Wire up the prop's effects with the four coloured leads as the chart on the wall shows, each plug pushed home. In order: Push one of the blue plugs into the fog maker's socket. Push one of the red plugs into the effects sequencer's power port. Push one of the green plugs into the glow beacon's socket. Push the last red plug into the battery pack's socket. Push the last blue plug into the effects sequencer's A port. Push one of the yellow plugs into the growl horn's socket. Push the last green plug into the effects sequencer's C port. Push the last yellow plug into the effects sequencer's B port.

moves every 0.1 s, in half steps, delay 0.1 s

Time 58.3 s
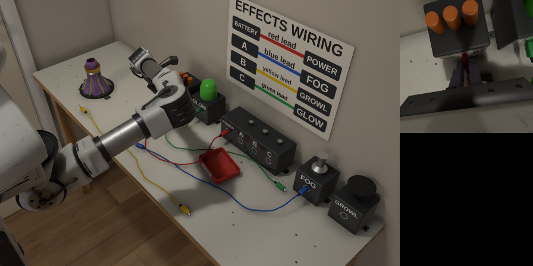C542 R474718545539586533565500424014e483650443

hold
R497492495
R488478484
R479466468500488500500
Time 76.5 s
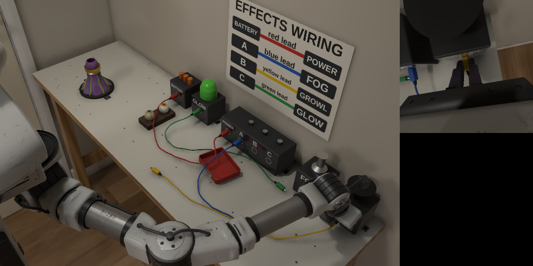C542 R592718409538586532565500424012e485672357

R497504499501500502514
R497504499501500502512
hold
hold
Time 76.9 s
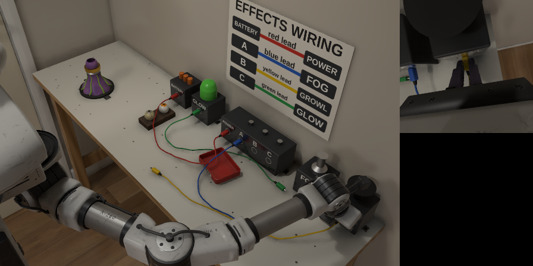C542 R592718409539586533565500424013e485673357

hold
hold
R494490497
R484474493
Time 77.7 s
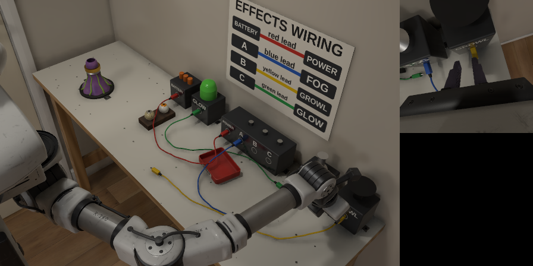C542 R583711412541587528554502416026e481668351

R437494563509554504503e494466497
R440500563509554504500
R443502564508554502503
R445506568508554502500
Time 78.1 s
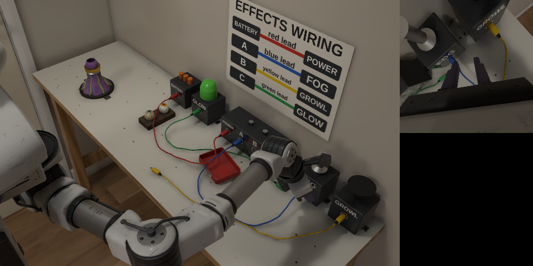C542 R570710425548586516519508402035e479660349

R448516573510554501503
R455530573509552499500
R465536567507544500500
R478536553504530500500
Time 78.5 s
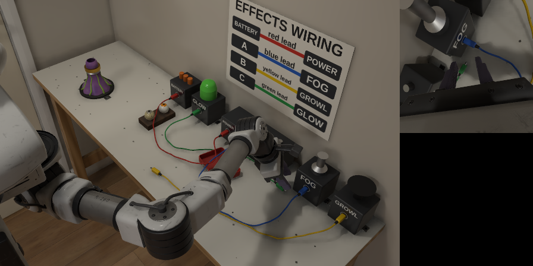C542 R560714439552585503482514403038e484655358

R488526530503516501500
R495512512
R499502503500502500500
hold
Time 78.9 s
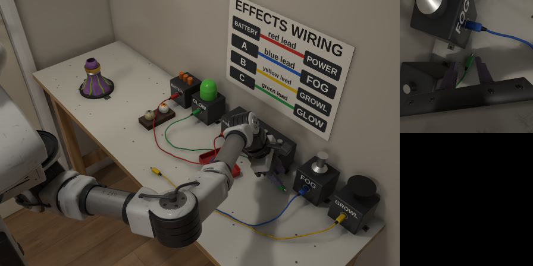C542 R558718445552586498471515405038e488657365

hold
R504518500
R507536500
R505542501
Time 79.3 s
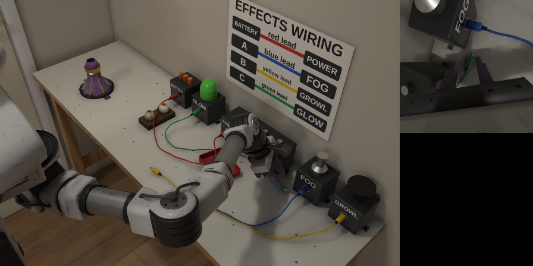C542 R558721445552586498471515405038e488658366

R503532501
R501522502
R501514502500502500462
hold
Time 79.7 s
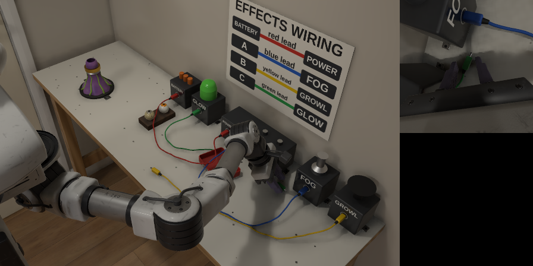C542 R559727445552586498471515405038e489661366

R500502500
hold
hold
hold
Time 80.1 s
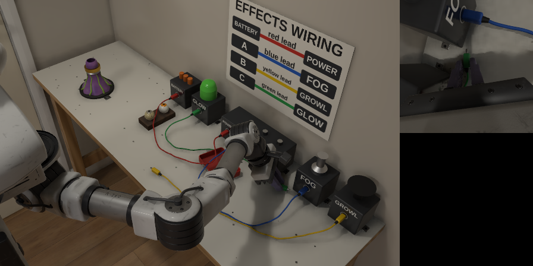C542 R559727445552586498470515406013e489662367

hold
hold
R499498498
R495482496
R490462492
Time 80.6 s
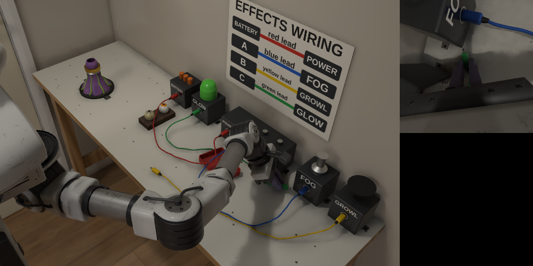C542 R559727445552586498470515406012e489662367

R480454486
R474460480
R482476485
hold
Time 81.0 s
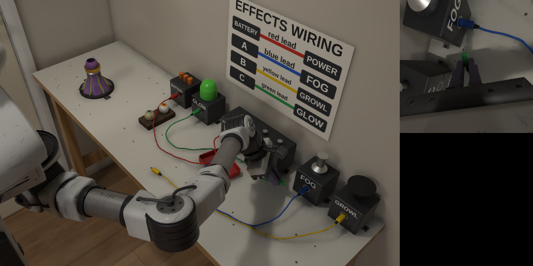C542 R555718442552585498470515406012e486657363

hold
hold
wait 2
R502500499
R501498497
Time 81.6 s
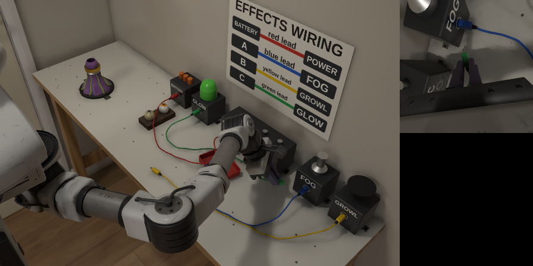C542 R554718442552586498470515406012e486656362

hold
hold
hold
R495498503500490500500
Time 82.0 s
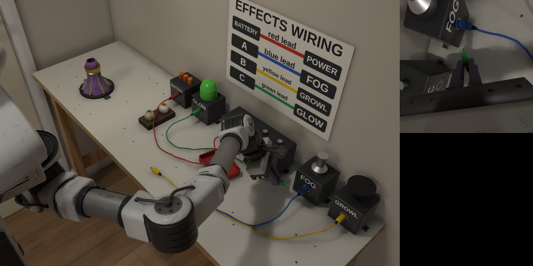C542 R554718442552586498470515406012e486656362

R488498507498480501500
R481496511497468502500
R477494516495458503500
R478492518492452502500
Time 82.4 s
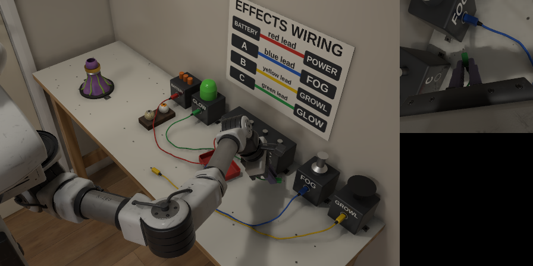C542 R552717443551586505487513402012e485656360

R479494519491450501500
R479498519491448501500
R481500518494448501500
R481502518493448500500
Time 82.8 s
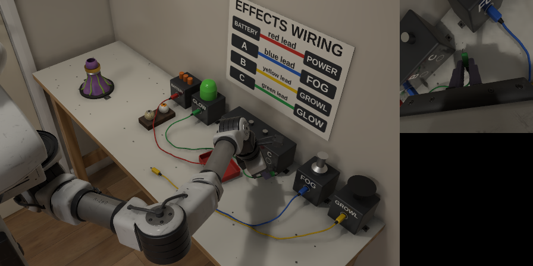C542 R547716447546587517523507403012e482656356

R479502519493448500500
R478504522492450498500
R481504523494456497500
R489504525496468498500
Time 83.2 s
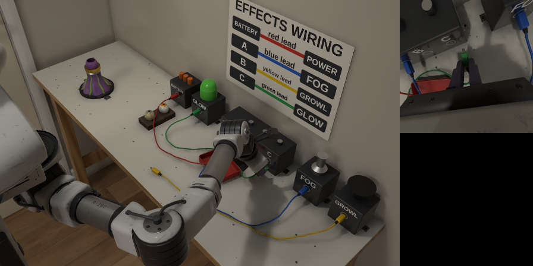C542 R543717452539588528556501417012e481657354

R499504526498484501500
R501502518500494500500
R500502507
hold
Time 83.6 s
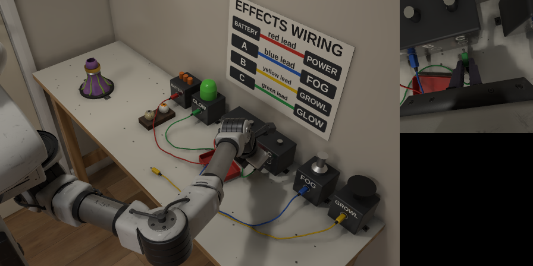C542 R542717456536588531565500424012e483659356

hold
R508502505
R515504510
R516504511
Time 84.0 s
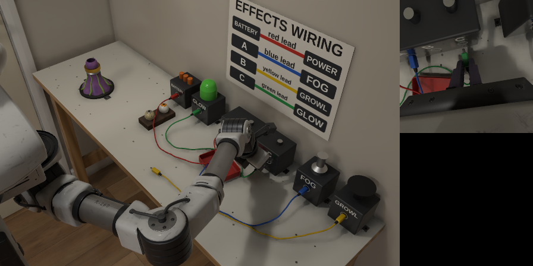C542 R543718456536588531565500424012e483659356

R514502512
R514500512
R514500512
R514500512
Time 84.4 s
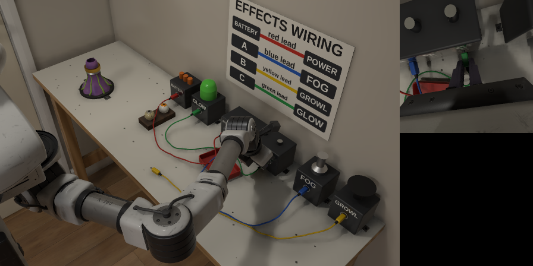C542 R546718458535588531565500424012e485660359

R514500512
hold
R509502507
R503502501
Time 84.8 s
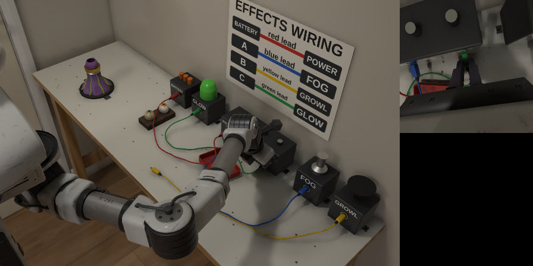C542 R547718459535589530565500424012e486660361

R498502497
R497502495
hold
R496500498498500501500
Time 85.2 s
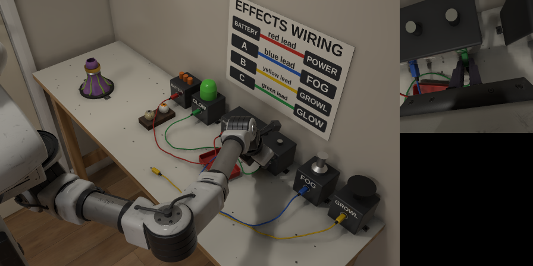C542 R547718459536588532565500424012e485660360

hold
R496500498498500501515
R498500497498500501512
hold
hold
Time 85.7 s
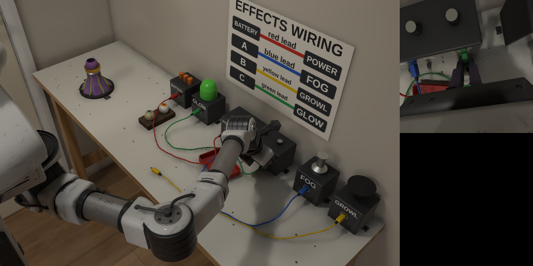C542 R547718459536588531565500424012e485660360

hold
R497500499
R497498499
R489484493
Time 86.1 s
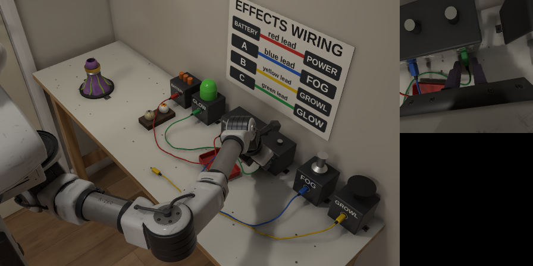C542 R546718459536588531565500424024e485660360

R471468487500494500500
R442462485500476500500
R418466491500458500503
R406478498500446500500
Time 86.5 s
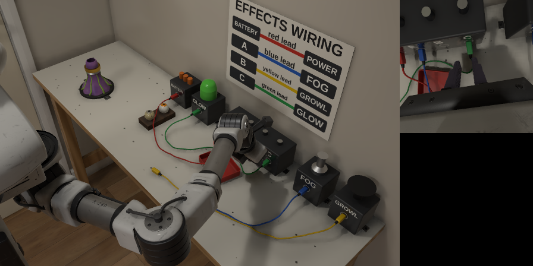C542 R538712456533588534573499432024e482657355

R403490504503442501504
R406498509503442501500
R410502509501442502500
R413502510500440500500
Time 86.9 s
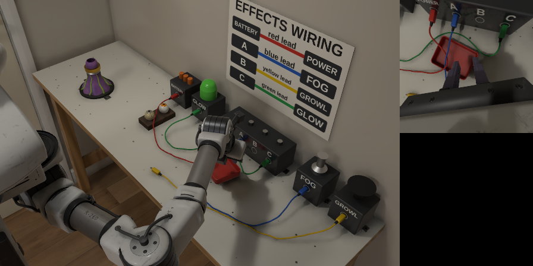C542 R518710457517588545594499466028e477660346

R414502507501440502500
R415500506501442502500
R416502503501442502504
R415502506501442502500
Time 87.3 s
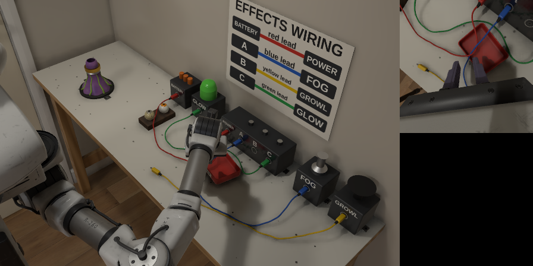C542 R500710459497587548600500507028e476666344

R417502505501442502505
R414504507501442502500
R412508508501442502506
R410520509501444502500
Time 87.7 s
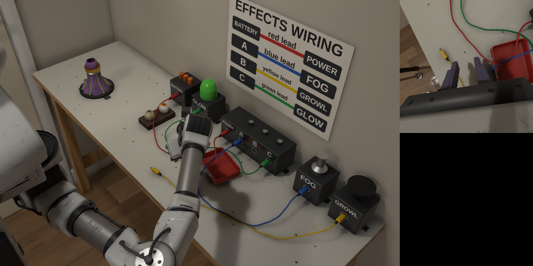C542 R485710459479587545590500543033e477672346

R414532507501448502500
R430538504500460500500
R453536502500474500500
R477524500500488500500
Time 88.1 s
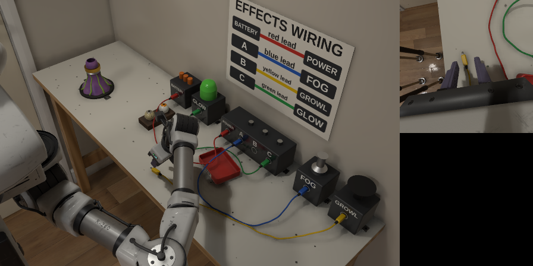C542 R466717461464587534567500574034e481677351

hold
R500500500
hold
R501502502500500500486
R500518500
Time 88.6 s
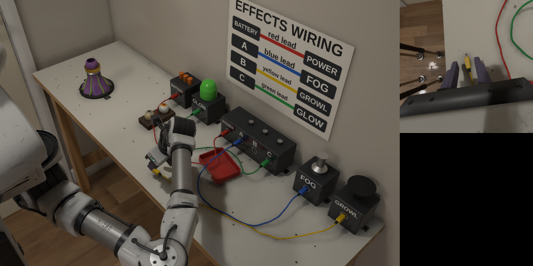C542 R464719461462587533565500576034e482679352

R502534499500502500500
R502538499
R502532499
R500522500
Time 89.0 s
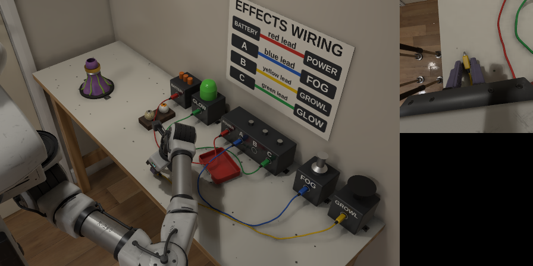C542 R465725461462587533566500575020e481682352

R500514500500500500480
R500506500
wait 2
R500500500
R500486500
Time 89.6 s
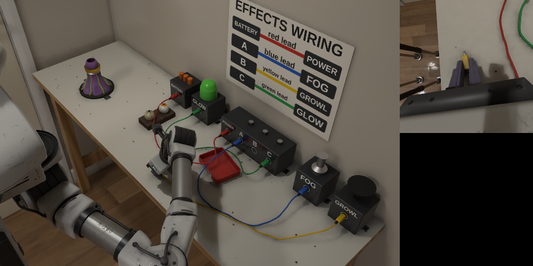C542 R465727461462587533566500575012e481683351

R498468501
R498456501
R498458501
R500474500
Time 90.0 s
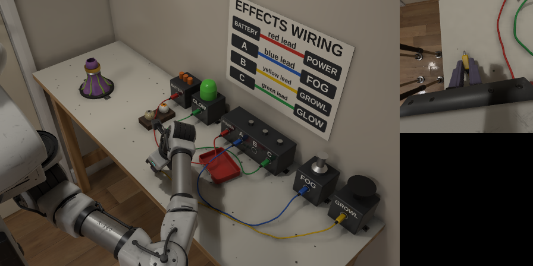C542 R465722461463587533566500575012e482680352

R500490500
hold
hold
R514488501500510500500
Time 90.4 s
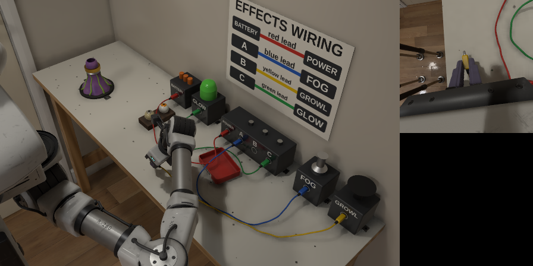C542 R464719461462587533566500575012e482679352

R532476502500522500500
R551466504500536500500
R566466505500546500500
R574472507500552500500
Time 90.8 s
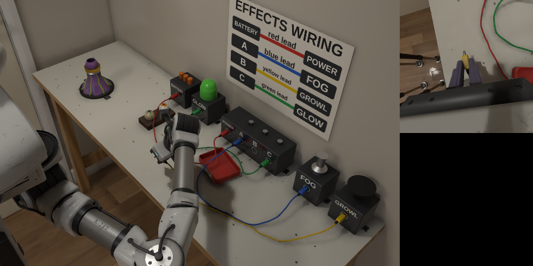C542 R472714462469587539579500562012e481676350

R575482509500554500500
R574492507500556500500
R572496504502556499500
R569498503502556499500
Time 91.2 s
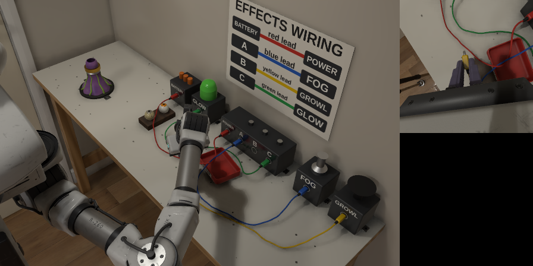C542 R488710463486587548596501527012e479670347

R569500503500556500500
R570500505499556498500
R570502505499556498500
R570502505500556500500
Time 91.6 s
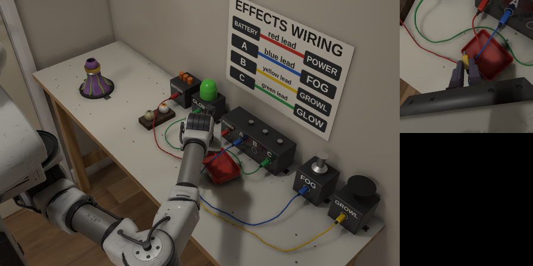C542 R502710464506587549599500487012e478664347

R570504505500556500500
R575508505500556500500
R577512505499556498500
R579524507499554498500
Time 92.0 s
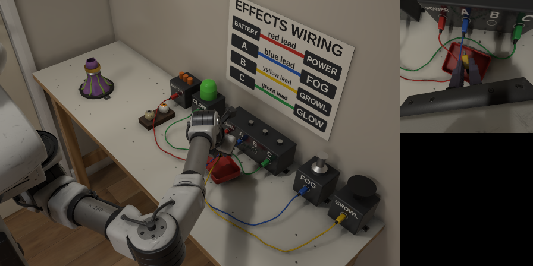C542 R518712465525587543586501449012e480657351

R576532506499550498500
R563532509500536500500
R548522514502520499500
R525512511
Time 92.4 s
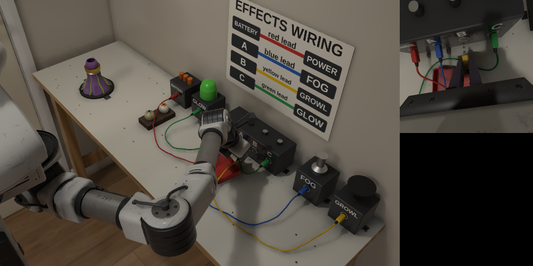C542 R532717467537587533566500425012e485656360

R509504504
hold
hold
R504500507
R510498513
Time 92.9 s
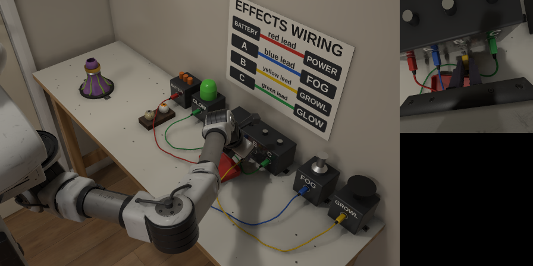C542 R534718468538586533565500424012e486657362

R511498514
R513498513
R512500512
R514502512
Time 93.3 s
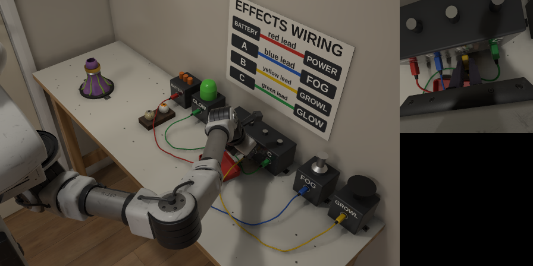C542 R536718470538587533565500424012e488657365

R514502512
R513502513
hold
R507502508
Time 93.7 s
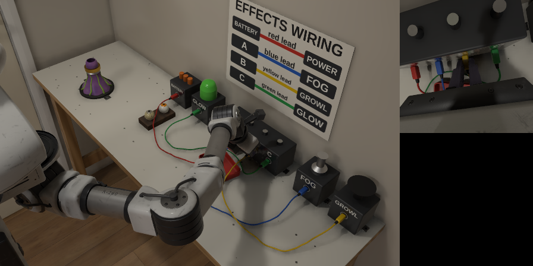C542 R538718471537587532565500424012e488658367

R501502502
R496502498
hold
R495502499
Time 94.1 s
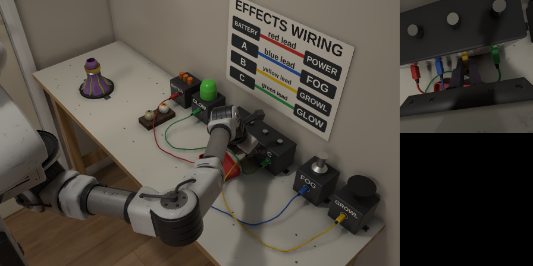C542 R538718471538586533565500424012e488658366

R495502499498500501500
hold
R496502498499500503514
hold
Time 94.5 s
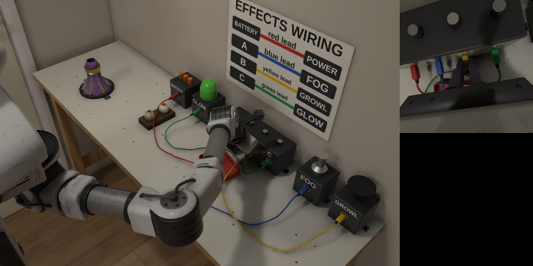C542 R538718471539586533565500424012e488657366

hold
R496500498
R497496499
R492484495
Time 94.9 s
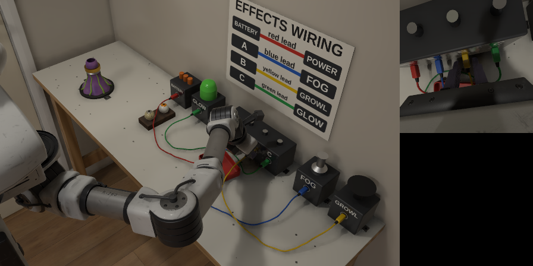C542 R537718471538587533565500424026e488658366

R486468488
R476446479497500502500
R469430472494500506512
R462420467490500511500
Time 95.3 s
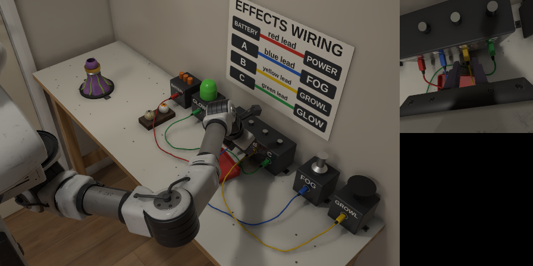C542 R534710468537587532565500424026e486654364

R458414464489500513521
R455410464488500514500
R456412461486500515529e482464492
R457416463487498517500e494490497
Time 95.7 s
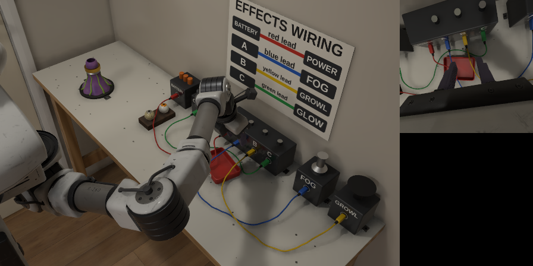C542 R525692460529592524565500424048e481643360

R462424467489500516505e500500500
R469438474490500511500e498494501
R477454481492500507500
R487476489
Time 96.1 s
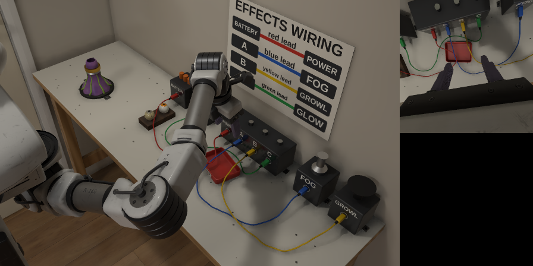C542 R517677454521596518565500424060e479641359

hold
hold
hold
hold
